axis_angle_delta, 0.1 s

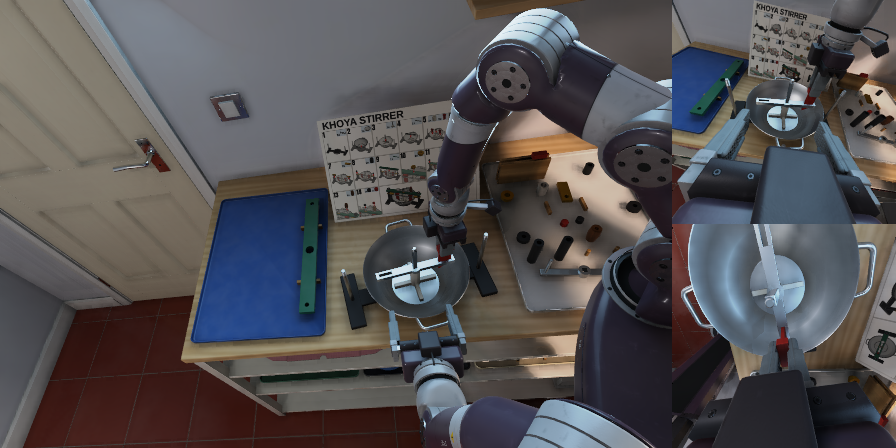R 360 -334 160, 0 0 -100, 44 -90 0, 15. L 381 -131 228, 29 -87 -40, -95 -32 0, 94. Base. Camera 338 150 937, 29 -52 -80, -95 -27 -18

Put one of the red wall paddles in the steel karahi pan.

right position: 0.1 0.0 -1.3; rotation: -0.50 -0.86 0.12 0.1; gripper: 0.0
left position: 0.0 0.0 0.0
base: 0.0 0.0 0.0
